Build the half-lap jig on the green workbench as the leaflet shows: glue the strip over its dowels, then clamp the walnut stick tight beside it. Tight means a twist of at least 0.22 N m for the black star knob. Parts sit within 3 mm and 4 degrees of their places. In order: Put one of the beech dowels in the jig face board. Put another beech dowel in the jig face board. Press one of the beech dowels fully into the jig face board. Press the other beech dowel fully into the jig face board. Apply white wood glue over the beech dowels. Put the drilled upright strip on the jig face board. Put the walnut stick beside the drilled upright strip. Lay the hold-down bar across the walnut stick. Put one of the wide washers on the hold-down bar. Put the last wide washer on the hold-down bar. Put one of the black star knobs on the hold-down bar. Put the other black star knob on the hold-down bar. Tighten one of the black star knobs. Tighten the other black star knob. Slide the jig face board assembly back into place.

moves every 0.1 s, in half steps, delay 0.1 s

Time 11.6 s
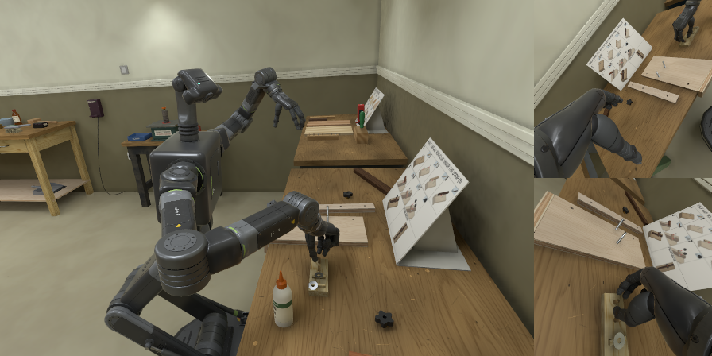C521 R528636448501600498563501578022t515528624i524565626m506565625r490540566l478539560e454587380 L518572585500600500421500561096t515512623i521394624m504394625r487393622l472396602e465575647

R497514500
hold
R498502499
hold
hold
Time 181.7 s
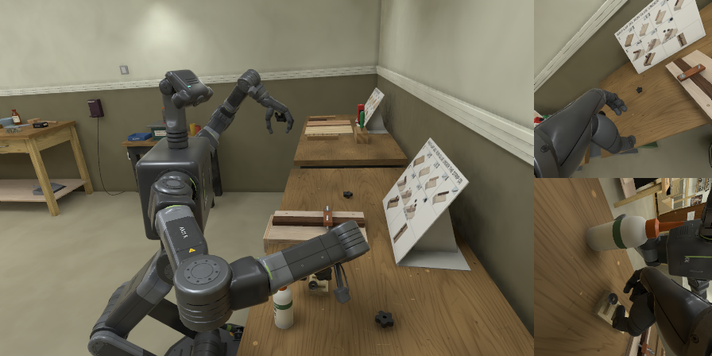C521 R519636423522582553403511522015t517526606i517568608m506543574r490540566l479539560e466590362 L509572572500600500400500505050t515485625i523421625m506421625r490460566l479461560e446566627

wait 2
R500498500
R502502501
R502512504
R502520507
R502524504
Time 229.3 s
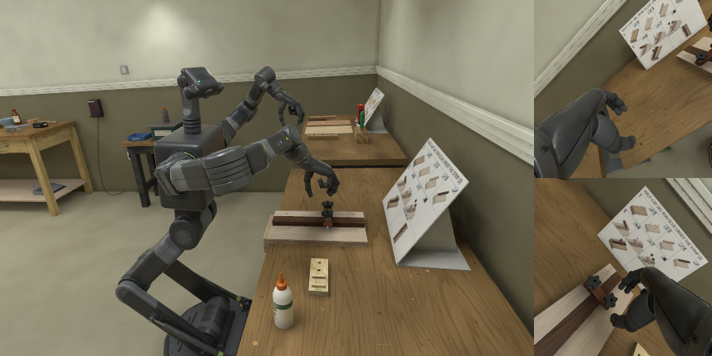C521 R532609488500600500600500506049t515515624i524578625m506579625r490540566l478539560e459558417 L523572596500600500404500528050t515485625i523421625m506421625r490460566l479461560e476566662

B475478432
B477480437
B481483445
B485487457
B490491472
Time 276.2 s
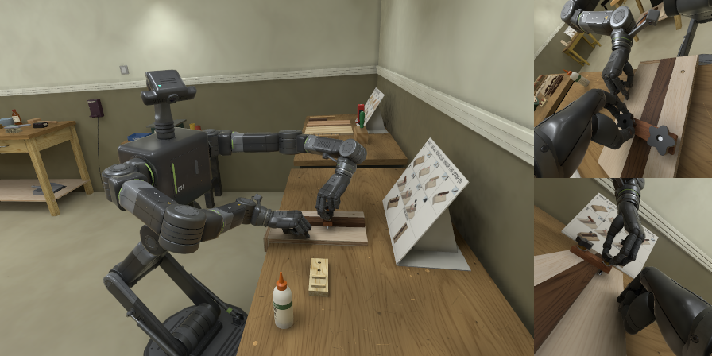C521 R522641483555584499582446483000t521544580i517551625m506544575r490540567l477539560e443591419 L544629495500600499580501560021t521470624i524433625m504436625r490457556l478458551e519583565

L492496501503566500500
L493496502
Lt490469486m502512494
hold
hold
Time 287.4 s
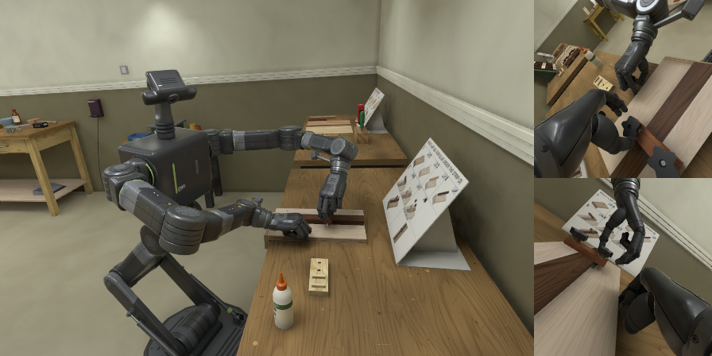C521 R522644482554584499583447483000t521544580i517550625m506544575r490540567l477539560e443591419 L544629496501600501547498588046t512485624i524424625m506424625r490460566l479460559e519583579

L494496498497406500500t506497501e490464563
Ri499505501 L490496499497438500500t509496501e493468536
L491496498497472500500
Lt508496500
Ri499506501 Lt508496500
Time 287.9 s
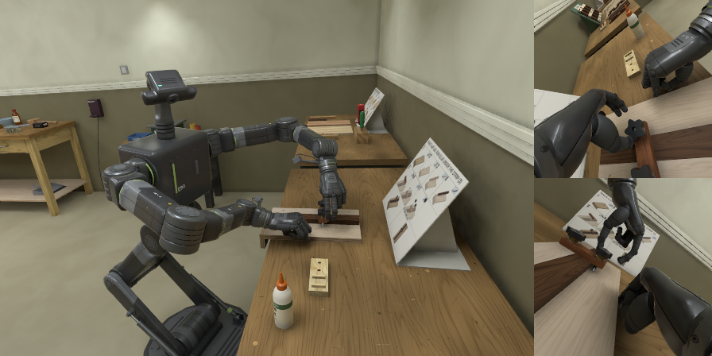C521 R522643483554584499583447483000t521544580i517549625m506544575r490540567l477539560e443591419 L544629496501600500494500600046t512484625i524424625m506424625r490460566l479460559e517577593

L494498498t508495500
hold
Lt508495499
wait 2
Lt504494500i500504500m500505500
Lt502499500
Lt501500500i500504500m500505500
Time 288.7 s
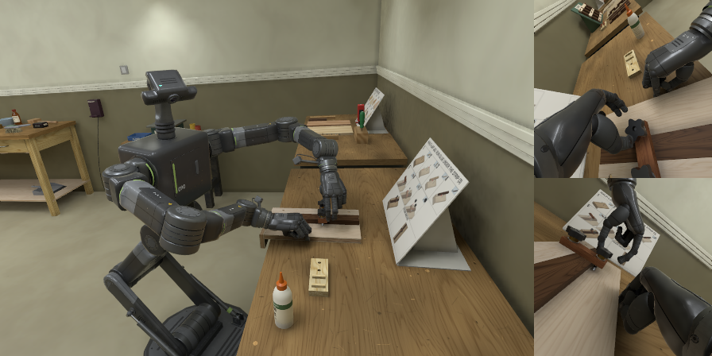C521 R522644483553584499583447483000t521544580i517550625m506544575r490540567l477539560e443592419 L544629496501600500494500600044t514483624i524424625m506425625r490460566l479460559e517577593

Li500504500m500505500
Li500504500m500505500
Li500504500m500505500
Li500504500m500505500
Li500504500m500505500
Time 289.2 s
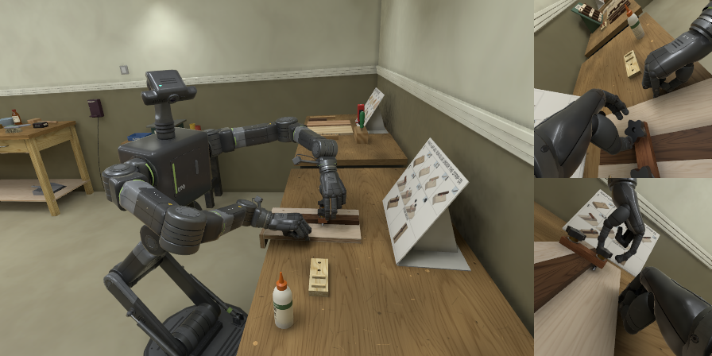C521 R522644483554584499583447483000t521544580i517550625m506544575r490540567l477539560e443592419 L543629496500600500494500600037t512484624i524432625m506434625r490460566l479460559e517577593

Li500504500m500505500
Ri499506501 Li500504500m500505500
Li500504500m500505500
Li500504500m500505500
Ri499505501 Li500504500m500505500
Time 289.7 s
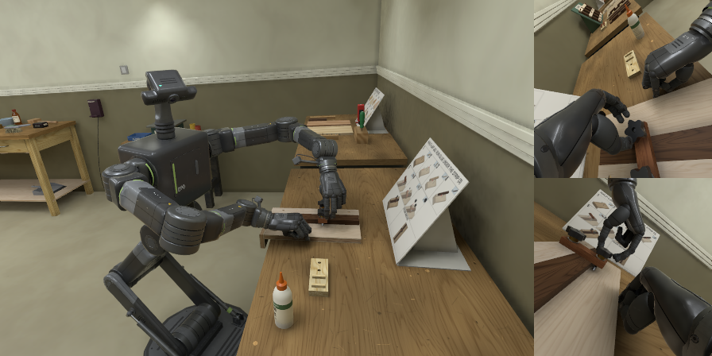C521 R522644483554584499583447483000t521544580i517551625m506544575r490540567l477539560e443592419 L543629496500600500494500600030t512484624i524437625m506441625r490460566l479460559e517577593

Li500504500m500505500
Li500504500m500505499
Li500504500
Li500505500m500503500
Li500505500
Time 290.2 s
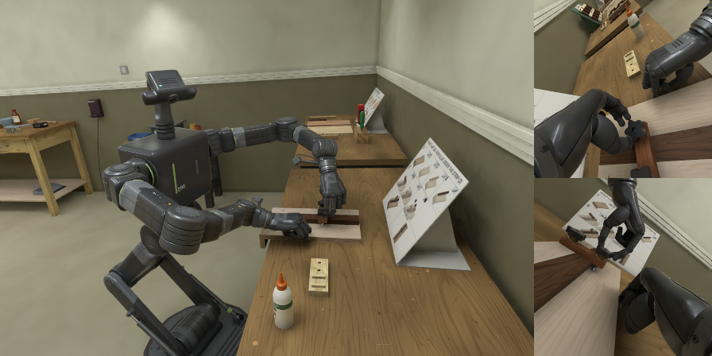C521 R522644483554584499583447483000t521544580i517551625m506544575r490540567l477539560e443592419 L543629496500600500494500600023t512484624i524443625m506448625r490460566l479460559e517577593

Ri499504501 Li500505500
Lt503488499i499503499m500503498
Ri499504500 Lt504475495i497508496m499508495r500499498l500500498
Ri500502500 Lt506464490i496513493m499513492r500500497
Lt507464488i496515492m499512492r500500497l501500497
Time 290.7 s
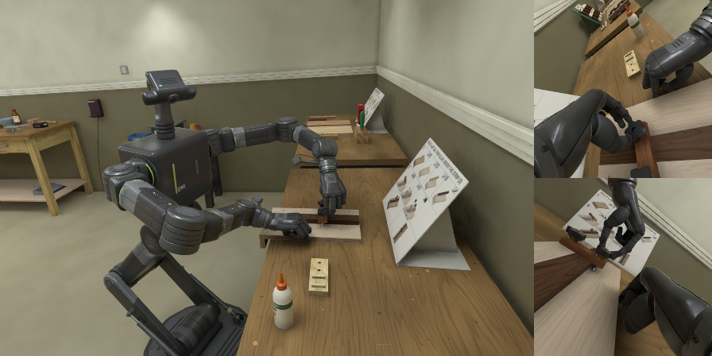C521 R522644483554584499583447483000t521544580i517551626m506544575r490540567l477539560e443592419 L544629496500600500494500600011t512478624i523449625m505455622r490460565l479460558e517577593

Lt506466489i496517492m499509496r500500497
Lt506467489i494521491r500500497l501499498
Lm499505499r500500497l500500498
Ri499504501 Lt506466487i494522490r500500497l500500498
Lt506464486i493522489l500500498
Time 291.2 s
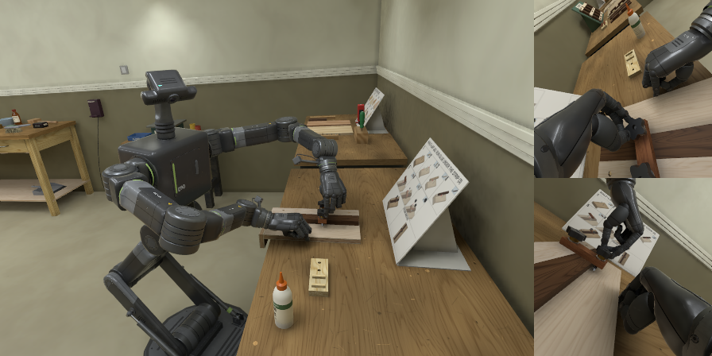C521 R522644482554584499583447483000t521544580i517549625m506544575r490540567l477539560e443592419 L544629496501600500493500600002t512474624i524449626m505464619r490460560l479460555e517577593

L491498495502522501500r500499497l500499498
L490498496502548501500l500499498
L491498498500564500500t506468486i496511494m499507495l500499498
L493498499500566500500r500499499
Ri499503500 L496498502500546500500l500499499
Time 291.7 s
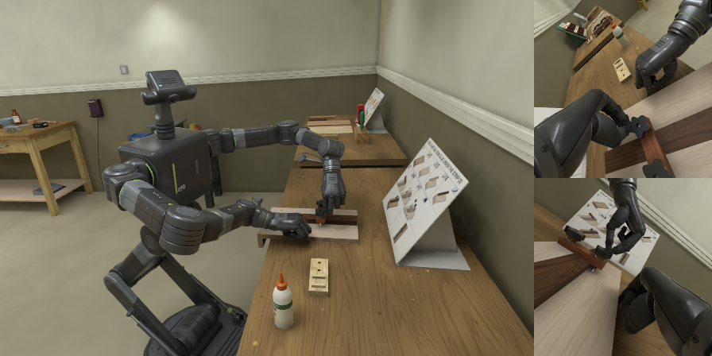C521 R522644483554584499583447483000t521544580i517550625m506544575r490540567l477539560e443592419 L543629495500600500520500598000t514464622i521459622m505461621r490459557l478459552e518580589

L497498500500520500500t503478491i497508496m499506497r499499499
Lt502486495i498505498m500502499r499499499l500499499
Lt501491497i499503499m500500501
Ri499504501 Lt501490497r500498499
Lm500501499
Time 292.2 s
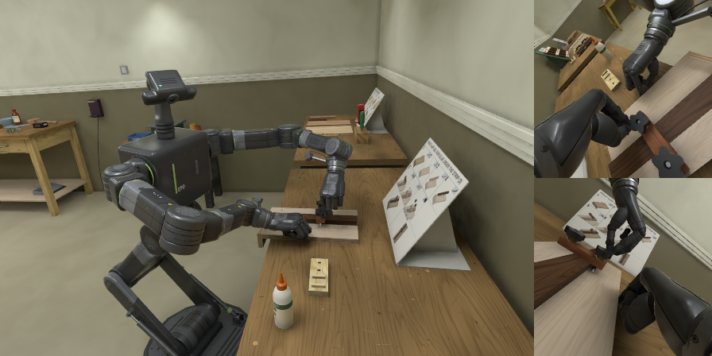C521 R522644483554584499583447483000t521544580i517550625m506544575r490540567l477539560e443592419 L543629495500600500540500592000t515464623i522457623m505460622r490458556l478458550e519582584

L497498500500502500500m500501499r500499500
L499498502500524500500e502498473
L499498502501554498500e504500443
L498498499501572498500t501488496i498505498m500502499l500501501e503502420
L498498499500574500500t502484494i497507497m500504498e499504412
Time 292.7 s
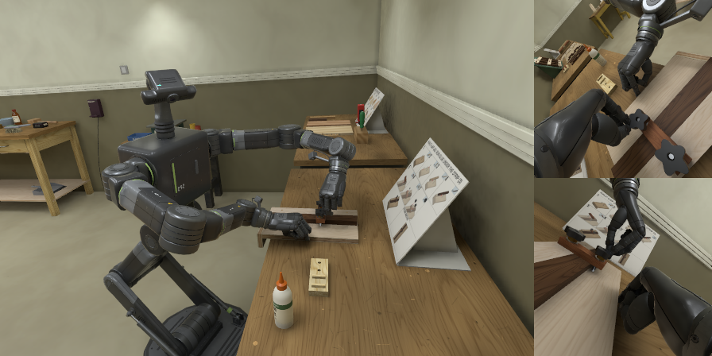C521 R522644483554584499583447483000t521544580i517550625m506544575r490540567l477539560e443592419 L543629496501600500561500579000t515463623i523456623m505459622r490457556l478458550e519583575

L497496500500552500500t502481492i497508496m499505497e495500435
L496498502500524500500t503478490i498506496m500503496e496500468
Ri500502500 L496498502t504475488i499509494m500504495
Lt504472487i498511494m499505495
Lt504474487
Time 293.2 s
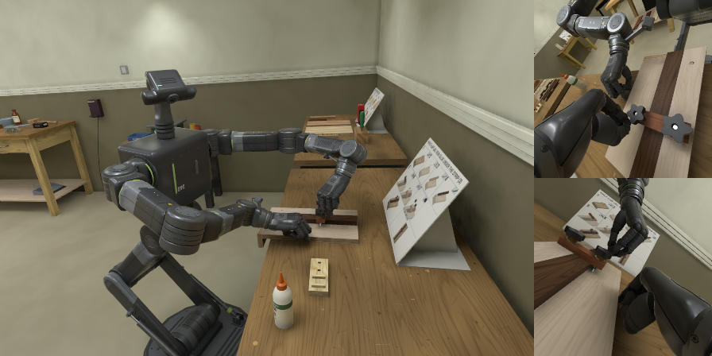C521 R522644483554584499583447483000t521544580i517550625m506544575r490540567l477539560e443592419 L543629496500600500582500557000t515460622i520454623m505459620r490457556l478458551e519583567

L500498500500508500500i498512494
Ri499504501 L499498502500534500500i496511494
L497498503501556498500
L496496499501566498500t503477488
L496496499500558500500
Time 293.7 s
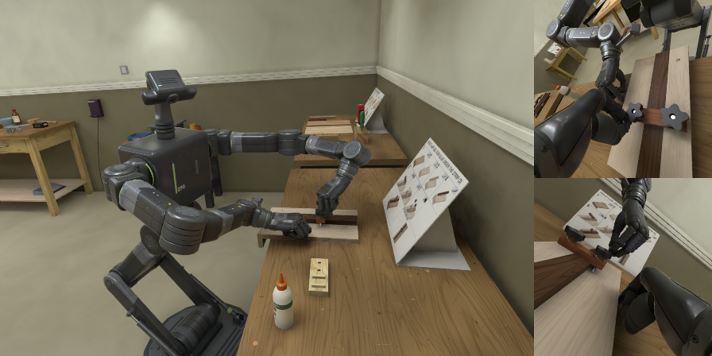C521 R522644483554584499583447483000t521544580i517549625m506544575r490540567l477539560e443592419 L543629496500600500594500533000t516458622i522454624m506458621r490457556l478458551e516582554

L496496499500534500500
hold
Ri500501500
Ri500499500
hold
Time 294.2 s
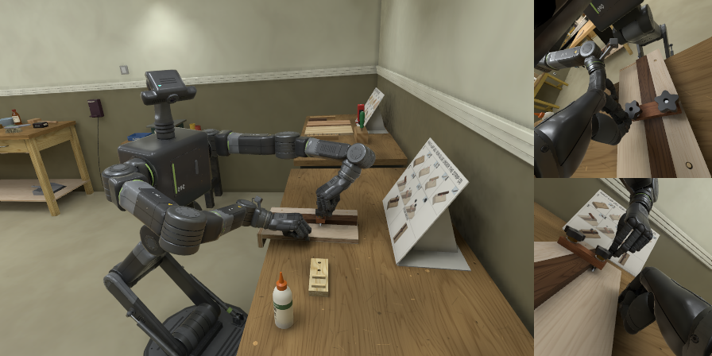C521 R522644483554584499583447483000t521544580i517548625m506544575r490540567l477539560e443592419 L543629495500600500599500513000t516458622i522454624m506458621r490457556l478458551e514581548

hold
L497498503
Ri500499500 L496498505
hold
hold
Lt503477489
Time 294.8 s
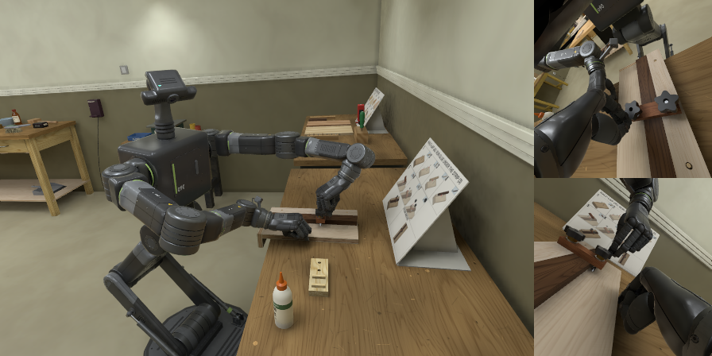C521 R522644482554584499583447483000t521544580i517547624m506544575r490540567l477539560e443592419 L543629496500600500599500513000t516458622i522454624m506458621r490457556l478458551e515581549

Lt502484493i499505497m500500499r500501501l501500501
Lt500503500i501489501m501484503r500502505l501500503
Lt499521503i502476502m502472505r500501506l501502507
Lt499525503i502475502m501475504r500502508l500502504
Lt500520502i503472503m499480502l500501502
Li501475501m499490500l500500502
Ri500502501 Li500477501r500500502
